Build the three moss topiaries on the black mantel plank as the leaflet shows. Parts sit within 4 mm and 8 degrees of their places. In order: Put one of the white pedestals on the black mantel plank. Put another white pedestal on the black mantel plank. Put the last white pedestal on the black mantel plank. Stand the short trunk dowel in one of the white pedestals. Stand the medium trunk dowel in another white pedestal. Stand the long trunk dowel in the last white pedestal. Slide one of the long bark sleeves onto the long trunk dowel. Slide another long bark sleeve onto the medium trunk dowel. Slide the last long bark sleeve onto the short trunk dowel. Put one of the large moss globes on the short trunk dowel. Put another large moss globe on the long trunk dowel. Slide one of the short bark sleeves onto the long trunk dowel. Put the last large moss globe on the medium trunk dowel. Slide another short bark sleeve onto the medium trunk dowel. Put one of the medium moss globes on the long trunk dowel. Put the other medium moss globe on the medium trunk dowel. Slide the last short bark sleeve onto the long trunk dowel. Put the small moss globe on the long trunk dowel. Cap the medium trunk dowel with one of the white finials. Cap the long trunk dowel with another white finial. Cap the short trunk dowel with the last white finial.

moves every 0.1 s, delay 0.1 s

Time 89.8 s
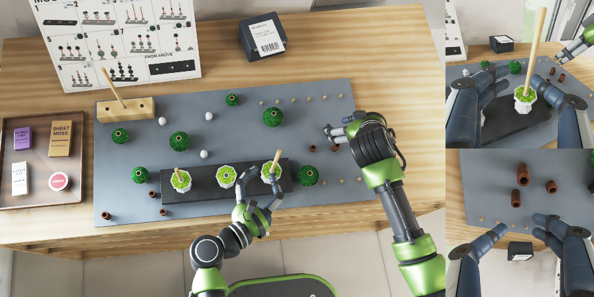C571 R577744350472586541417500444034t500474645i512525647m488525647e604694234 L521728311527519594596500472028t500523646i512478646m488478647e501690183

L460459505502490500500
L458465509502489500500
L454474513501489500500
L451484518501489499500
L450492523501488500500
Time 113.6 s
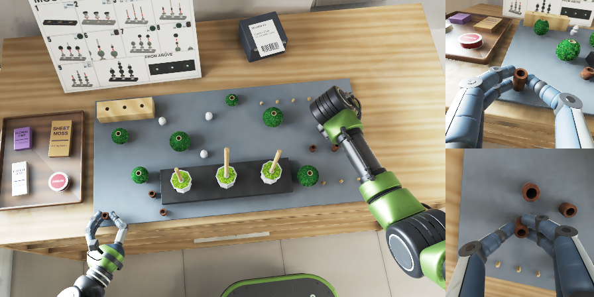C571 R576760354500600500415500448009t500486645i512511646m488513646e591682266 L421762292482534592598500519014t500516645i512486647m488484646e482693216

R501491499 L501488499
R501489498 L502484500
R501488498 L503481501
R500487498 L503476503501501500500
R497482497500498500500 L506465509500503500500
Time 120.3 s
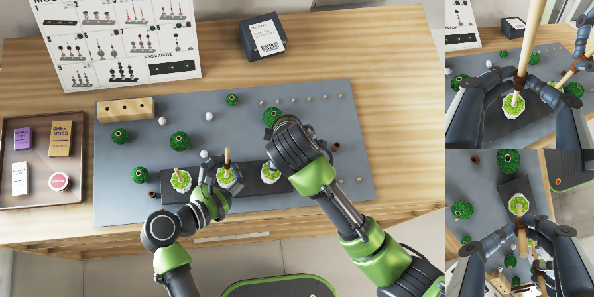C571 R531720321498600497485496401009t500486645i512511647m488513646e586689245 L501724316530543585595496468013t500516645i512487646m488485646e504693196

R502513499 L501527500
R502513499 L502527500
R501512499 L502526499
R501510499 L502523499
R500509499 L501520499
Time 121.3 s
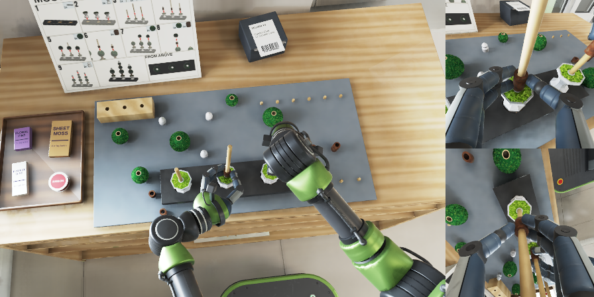C571 R531729321498600497485496401009t500486645i512511647m488513646e588690243 L501743316530543585595496469013t500516645i512487646m488485646e503694200

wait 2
Rt500503499i500497499m500497499 Lt500497499i500503499m500503499
Rt500499500i500499500m500499500 Lt500501500i500501500m500501500
Rt500498500i500502500m500502500 Lt500502500i500498500m500498500
Rt500497500i500503500m500503500 Lt500502500i500497500m500497500
Rt500497500i500505500m500504500 Lt500503500i500496500m500496500
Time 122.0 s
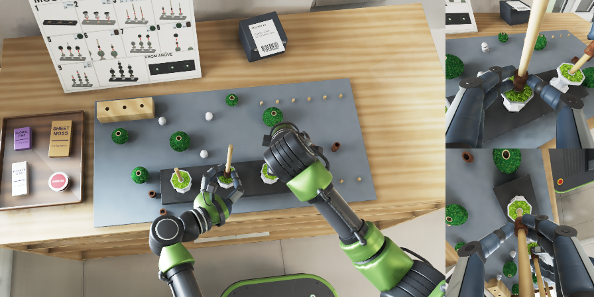C571 R532729321498600497485496401012t500484645i512512647m488514647e588690243 L501743316530543585595496469016t500518645i512486647m488484646e503694200

Rt500492500i500511500m500508500 Lt500507500i500490500m500491500
Rt500491500i500513499m500510500 Lt500508500i500490500m500491501
Rt500492500i500510499 Lm500494501
hold
Lm500499500
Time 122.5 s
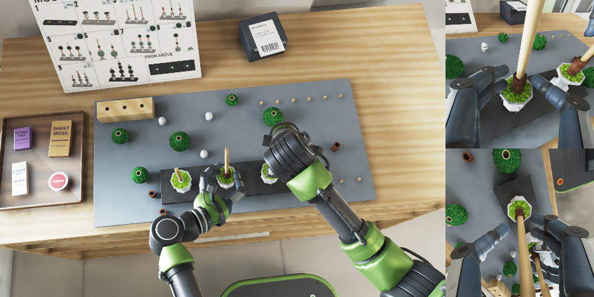C571 R532729321498600497485496401032t500475645i512524647m488524647e588690243 L501743317530543585595496469033t500526645i512476647m488475646e503694200

R502499499500501500500 L500497498499500500500
R506498498 L500494495497498501500
R511497497501502500500 L499490491495495503500
R515497496501503499500 L499486487492493504500
R517497496502504499500 L497481486491492505500
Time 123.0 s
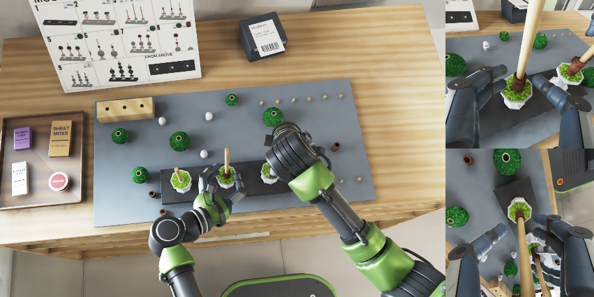C571 R533729321498600497484497401036t500473645i512526646m488526647e589691243 L501741315527546584596496471036t500527645i512474647m488474647e504693197

R519497497501504499500 L494477487491493505500
R520497498501504499500 L488473491493495504500
R521498499501504499500 L481470496495498503500
R523501503501505499500 L475467501497501502500
R528504508501506499500 L472466504498502501500
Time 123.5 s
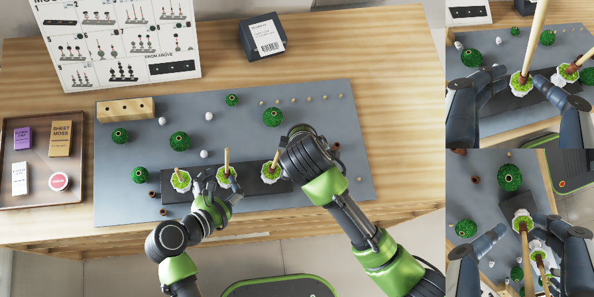C571 R542728320499600499478499402036t500473645i512526646m488526647e593692239 L496731310517558580598499480036t500527645i512474647m488474646e506692191

R533507513501507499500 L471467508498503501500t500509500i500491500m500491500
R535509518501507500500 L469469513498505500500t500517500i500483500m500483500
R535510520500507500500 L468477522498508500500t500520500i500480500m500480500
R535510521500507500500 L466488533499510500500
R534511521500508499500 L467497542500512501500
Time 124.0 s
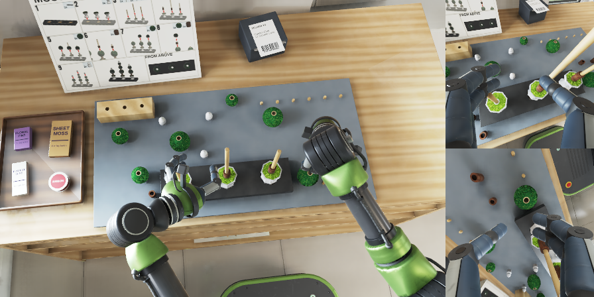C571 R556731326500600500468500405036t500473645i512526646m488526647e597692239 L483717315521561577596499474063t500541646i512461647m488461647e501694206

R534511521501508499500 L469504546501513500500
R534511521501507500500 L473510545501513500500
R534511520501507500500 L477518541500512500500
R531514517500506500500 L484526533500510500500
R526519514500505500500 L492534524500507501500
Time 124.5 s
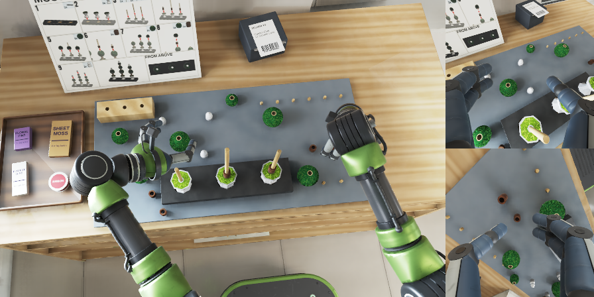C571 R571736337500600500457500410036t500473645i512526646m488526647e598692242 L469720335536560571589499455077t500548645i512453647m488453647e482691232

R519523510501504500500 L498539515500505501500
R512525506 L503542508500503501500
R506524502 L504541504500502500500
R503523500 L504537503500502500500
R501519499 L504528502
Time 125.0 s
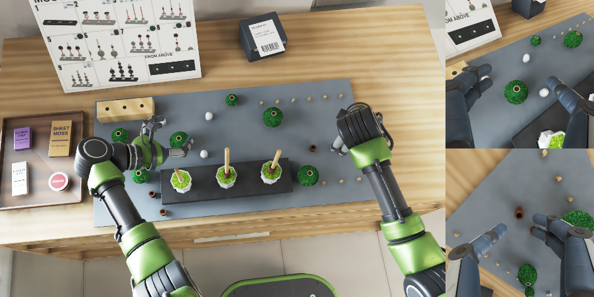C571 R579748341500600500452500412036t500473645i512526646m488526647e600692244 L468740343543560568585499447078t500548645i512453647m488453647e475685245

R501514499 L503520502500501501500
R501508499500500500500 L502512501
R501503499 L501505500
hold
hold
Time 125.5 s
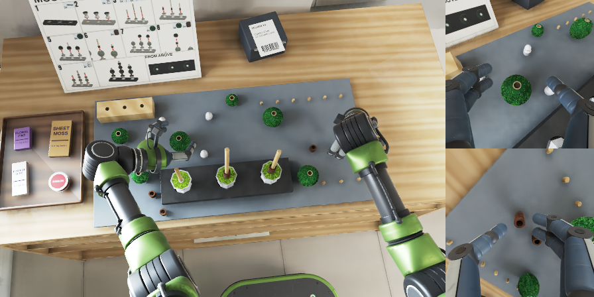C571 R579753341500600500452500412036t500473645i512526646m488526647e600692244 L468747344544560567584500446078t500548645i512453647m488453647e473684248

hold
R501501499 L501503499
R501503500 L501507499
R501506500 L500512499
R501508501 L500515499
R501509500 L500517499
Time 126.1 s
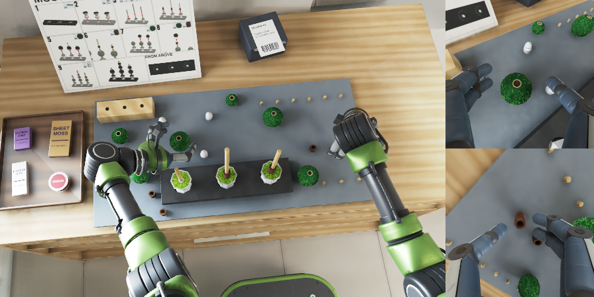C571 R579754342500600500452500412036t500473645i512526646m488526647e599692245 L468750344543560567584500446078t500548645i512453647m488453647e473683249

R500509500 L500518499
R500508500 L500516499
R500507500 L500514499
R500505500 L501510499
R501504499 L501507499
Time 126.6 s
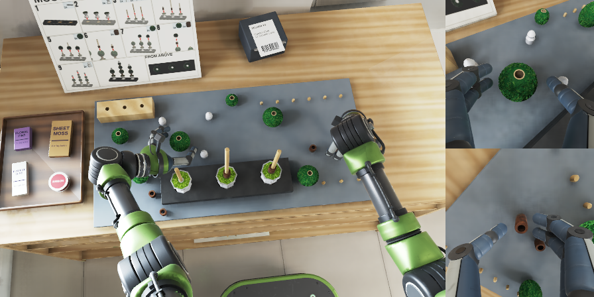C571 R579758342500600500452500412036t500473645i512526646m488526647e599691245 L468758344543560567584500446078t500548645i512453647m488453647e469679254

hold
hold
L501499498
Rt500504500i500496500m500496500 Lt500496500i500504500m500504500
Rt500505500i500495500m500495500 Lt500495500i500505500m500505500
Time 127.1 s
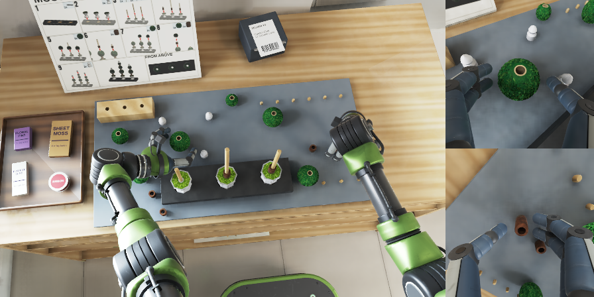C571 R579759342500600500452500412035t500474645i512526646m488525647e599691246 L468760344543560567584500446077t500548645i512454647m488454647e468678256

Rm500495500 Lt500495500m500505500
Rt500505500i500495500m500495500 Lt500495500i500505500m500505500
Rt500505500i500495500m500495500 Lt500495500i500505500m500505500
Rt500505500m500495500 Lt500495500i500505500m500505500
Rt500505500i500495500m500495500 Lt500495500i500505500m500505500
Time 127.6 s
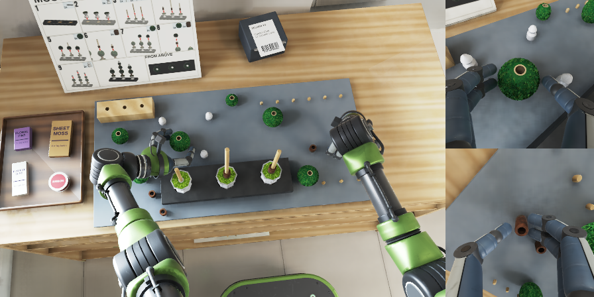C571 R579759342500600500452500412020t500481645i512518646m488518647e599691246 L468760344543560567584500446062t500540645i512461647m488461647e468678256

Rt500505500i500495500m500495500 Lt500495500i500505500m500505500
Rt500505500m500495500 Lt500495500i500505500m500505500
Rt500505500i500495500m500495500 Lt500495500i500505500m500505500
Rt500501500i500499500m500499500 Lt500499500i500505500m500505500
Rt500503498i500497499m500497498 Lt500498500i500502500m500501500
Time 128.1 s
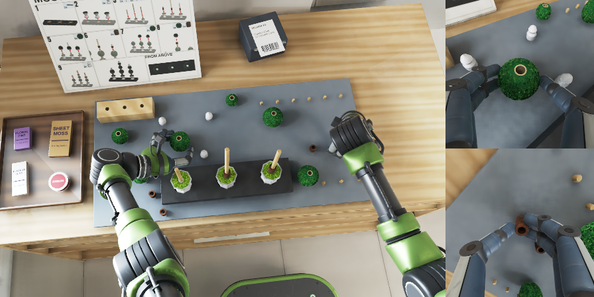C571 R579759342500600500452500412011t500486646i512514647m488513647e599691246 L468760344543560567584500446052t500535646i512466647m488466647e468678256

Rt500507497i500495498m500495498 Lt500494499i500503499m500503499
Rt500508497m500494498 Lt500491498i500505499m500505499
Ri500494498m500494498
Lt500492499i500507499m500506499
hold
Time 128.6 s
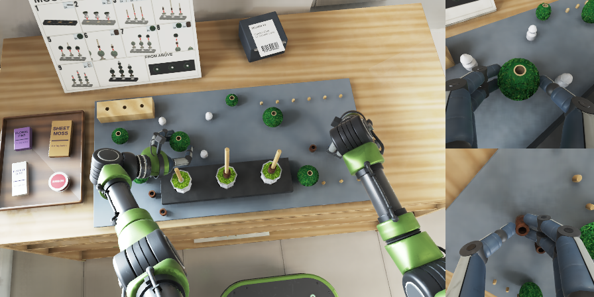C571 R579759342500600500452500412009t500487645i512514647m488513647e599691246 L468760344543560567584500446050t500534645i512466647m488466646e468678256

Lm500507499
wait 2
R500496499 L501498499
R500493499 L501496499
R501489500 L501495499
R501486499 L501494499
R499483497 L501494499
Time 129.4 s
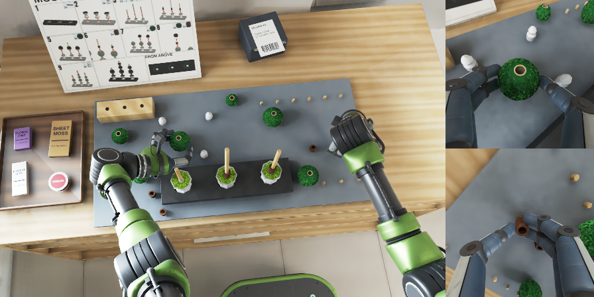C571 R579757342500600500452500412009t500487645i512514647m488513647e599691245 L468760344543560567584500446050t500534645i512466647m488466646e469678255

R495480493500498500500 L501494499
R485475481499494500500 L501493499
R475471470499489500500 L501493498
R468468462498487500500 L501493498
R467468460498486500500 L501494498
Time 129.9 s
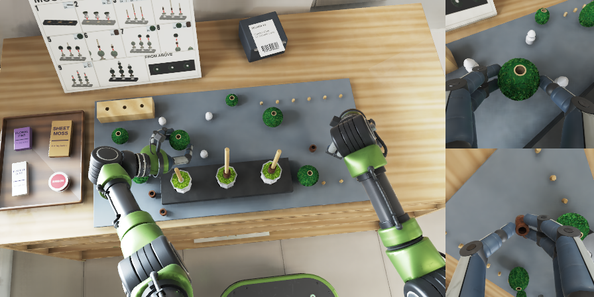C571 R574748337500600500458500409009t500487645i512514647m488513647e600692241 L468757344543560567584500446050t500534645i512466647m488466646e470680253

R467468460498486501500 L500494499
R467468461498486501500 L501494499
R466467463498486501500 L501493499
R465468465498486500500 L501493499
R461470467498486500500 L500493500
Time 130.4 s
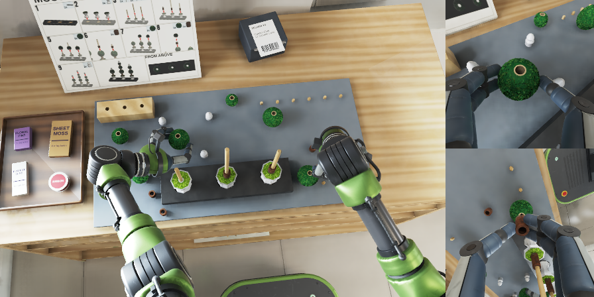C571 R557731317500600497481498402009t500487645i512514647m488513647e601694231 L468754344543560567584500446050t500534645i512466647m488466646e471682251

R457474469498486500500 L499493500
R452477474498487500500 L499493500
R448480480498489501500 L499492500
R444483485499490501500 L497488501
R442485488499491501500 L495484502500499500500
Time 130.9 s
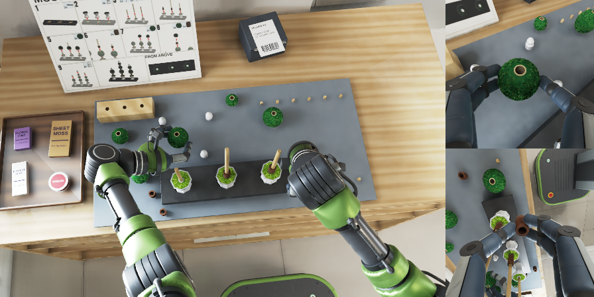C571 R538721306502600496499496400009t500487645i512514647m488513647e596693234 L467752344543560567584500446050t500534645i512466647m488466646e472682250

R443486491499491500500 L493482502
R445487493500492500500 L492482503500499500500
R444488493500492501500 L492482503500499500500
R443489493500492501500 L492482504
R442489494500492501500 L492482504500498500500
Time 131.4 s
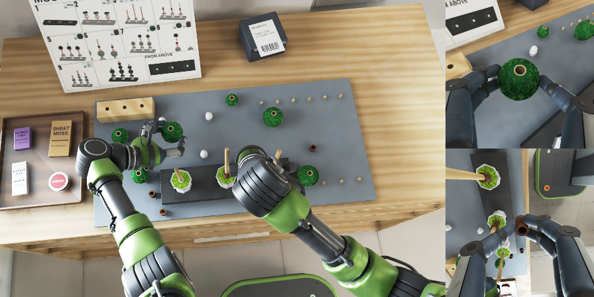C571 R509715301503600495515495401009t500487645i512514647m488513647e576687242 L463744346542560568585500447050t500534645i512466647m488466646e471682249

R442489495500492501500 L491482504
R445491499500493501500 L491483504
R450493504500494501500 L491483504501499500500
R460497512500495501500 L491483504
R469499516 L491483503500498500500
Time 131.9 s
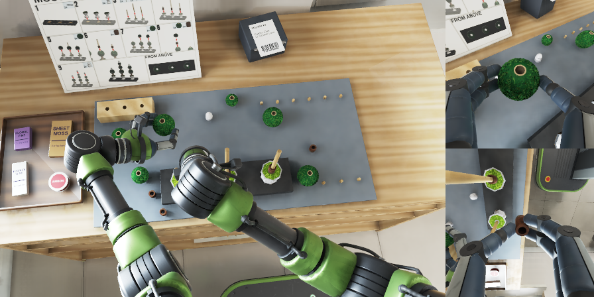C571 R484711301503600495526495403009t500487645i512514647m488513647e559677248 L459737348541560569586500449050t500534645i512466647m488466646e470681250

R477502521 L491482504
R481504523 L492483504
R485504523 L492484503500499500500
R487503520 L493487502
R491502515 L495489502501499500500
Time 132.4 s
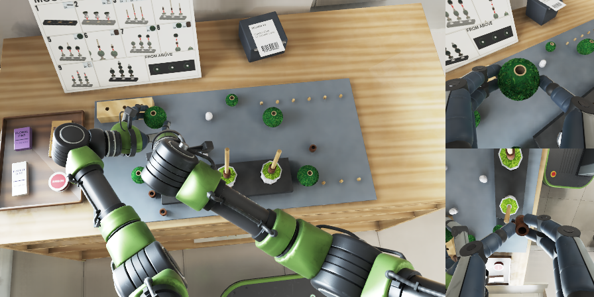C571 R474713310503600495527494404009t500487645i512514647m488513647e551670254 L455730350540560569587499451050t500534645i512466647m488466646e468680251

R494501510 L497491501
R498500505
hold
hold
R501499499
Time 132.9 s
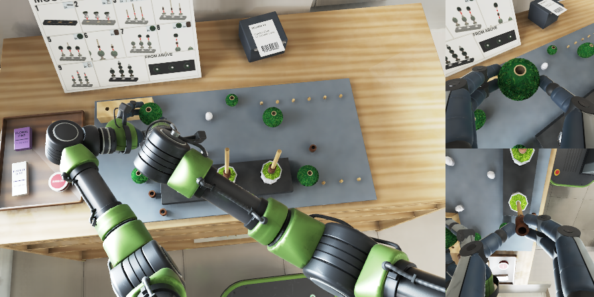C571 R470714315503600495527495404009t500487645i512514647m488513647e548666257 L453727350539560570587500452050t500534645i512466647m488466646e467680251

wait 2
R502501499
R503503499
R503504499t500505498i500493497
R502504499
R502503499
